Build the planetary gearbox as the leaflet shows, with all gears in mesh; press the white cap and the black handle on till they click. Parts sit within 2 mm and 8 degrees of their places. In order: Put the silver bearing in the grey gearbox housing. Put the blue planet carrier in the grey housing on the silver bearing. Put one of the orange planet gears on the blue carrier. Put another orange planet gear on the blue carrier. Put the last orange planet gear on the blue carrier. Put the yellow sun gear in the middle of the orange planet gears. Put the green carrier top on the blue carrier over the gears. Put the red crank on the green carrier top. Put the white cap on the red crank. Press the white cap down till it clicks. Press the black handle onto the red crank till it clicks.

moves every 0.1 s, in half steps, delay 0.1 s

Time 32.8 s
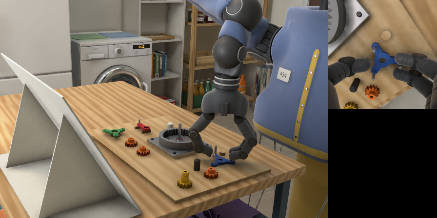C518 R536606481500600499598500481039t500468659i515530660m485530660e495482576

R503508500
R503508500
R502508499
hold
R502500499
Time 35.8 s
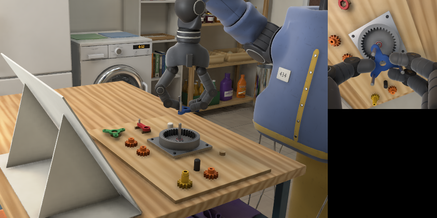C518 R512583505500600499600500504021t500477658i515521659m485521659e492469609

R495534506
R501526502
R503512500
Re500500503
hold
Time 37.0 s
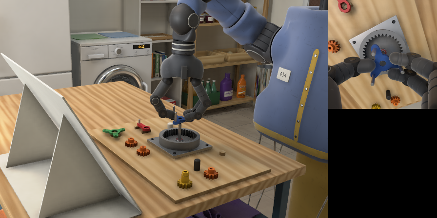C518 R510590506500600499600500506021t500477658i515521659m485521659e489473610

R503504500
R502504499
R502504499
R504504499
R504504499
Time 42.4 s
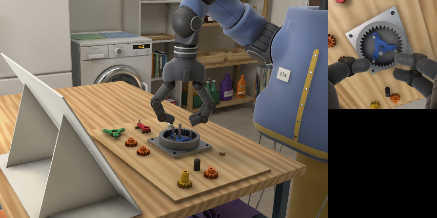C518 R513591500500600499600500505039t500468658i515530660m485530660e488475606

R547496395501508502500e536506396
R547502387500508500500e537514394
R540500390498508501500e541516399
R536502403498506501500e538518409
R532510418498506501500e531520423
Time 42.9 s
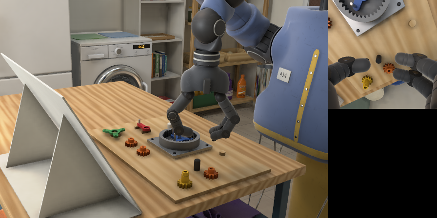C518 R523590473500600500600500498039t500468658i515530660m485530660e499476579

R521524443e516524444
R511534467497502500500e500530466
R503532488497502500500
R502522496
R503508500
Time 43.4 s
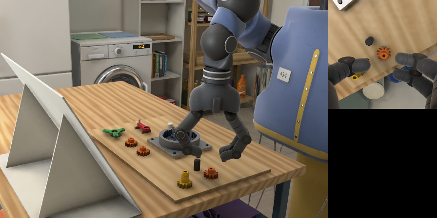C518 R526597461500600500600500495039t500468658i515530660m485530660e503481566

R503502500
hold
hold
R503504500
R504512502
R504520502
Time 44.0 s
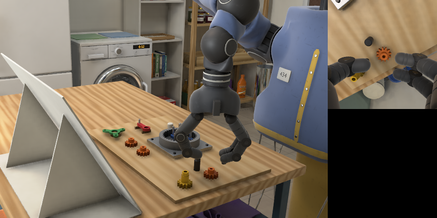C518 R527599461500600499600500495039t500468658i515530660m485530660e502482566

R504526499
R504526499
R504524499
R503518500
R503512500t500507500i500496500m500496500
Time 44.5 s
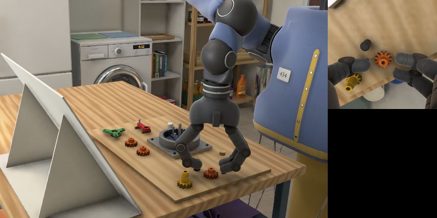C518 R527606462500600499600500495039t500468658i515530660m485530660e500487564

R503506500t500513500i500489500m500488500
Ri500489500
Rt500500499i500501500m500501500
Rt500500498i500500499m500500499
Rt500501498
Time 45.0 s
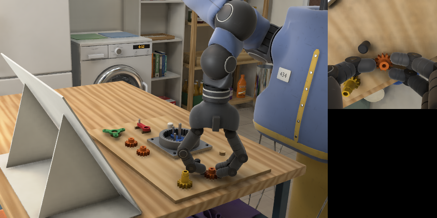C518 R527607462500600499600500495022t500478659i515522660m485522661e500488564

Rt500503499i500497499m500497499
Rt500501502i500498501m500497501
Rt500498502i500500501m500501501
Rt500501500m500499500
Rt500503499i500498499m500497499
Rt500504498i500497499
Rm500497499
hold
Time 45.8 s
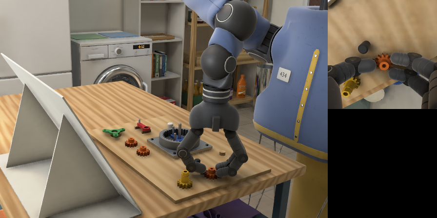C518 R527607462500600499600500495021t500478658i515522660m485522660e499488564

R503490500
R504476502
R504456502500502500500e512476506
R499440506500508500500e513468515
R488424521502514499500
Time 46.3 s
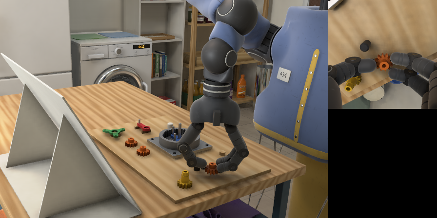C518 R527603462500600499600500494021t500478658i515522660m485522660e501485565

R478420541502518499500
R464434563500524500500
R455456584502528499500e475464589
R448478599500528497500e476462601
R449490601500528497500e466480601
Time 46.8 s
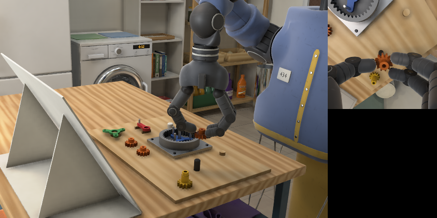C518 R520586475501600499597499476021t500478658i515522660m485522660e498475582

R453498593502524499500e461502590
R460504578502518499500e466510573
R474522553502514499500
R488536531502510499500
R498536511
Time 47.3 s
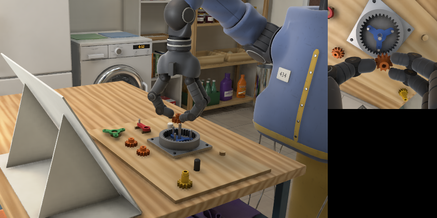C518 R508587498502600498590497457021t500478658i515522660m485522660e489474605

R501524502
R504512499501500502500
hold
hold
hold
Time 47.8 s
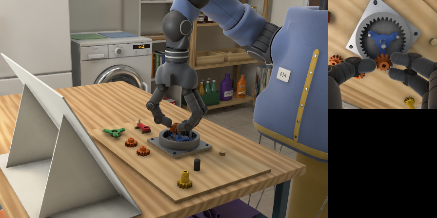C518 R507593499502600499589498455021t500478658i515522660m485522660e487477604

R500498500
R498502501500496503500
R500504503
R501504502500498503500
hold
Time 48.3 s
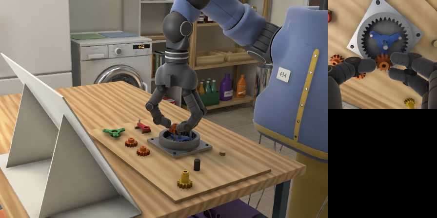C518 R507594500501600499590499457021t500478658i515522660m485522660e487477604

R502502499
hold
R504502499
hold
R503502500
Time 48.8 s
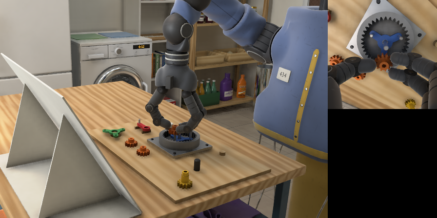C518 R507595500500600499590499457021t500478658i515522660m485522660e486478604

R502502499
R502506499
R502508499
R503510500
R503508500
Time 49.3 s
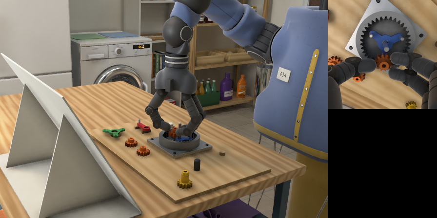C518 R507597500500600499590499457021t500478658i515522660m485522660e486479604

R503506500
R502506499
R503506498
R504504499
R503504500
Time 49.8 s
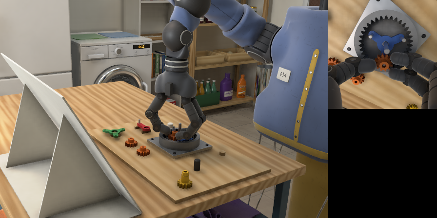C518 R507600500500600499590499457021t500478658i515522660m485522660e485480603

R503504500
R503506500
R502506499
R502506499
R503498500
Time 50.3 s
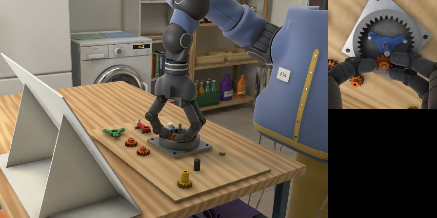C518 R507601500500600499590499457021t500478658i515522660m485522660e484482603

hold
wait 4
Rt500501500i500499500m500499500
Rt500499500i500501500m500501500
Rt500498500i500502500m500502500
Rt500496500i500504500m500504500
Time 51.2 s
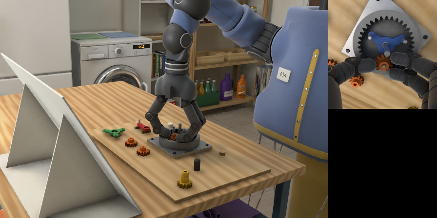C518 R507601500500600499590499457022t500478658i515522660m485522660e484482603

Rt500496500m500504500
Rm500504500
Rt500497500
Rt500499500m500502500
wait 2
R502488499500502500500m500501501
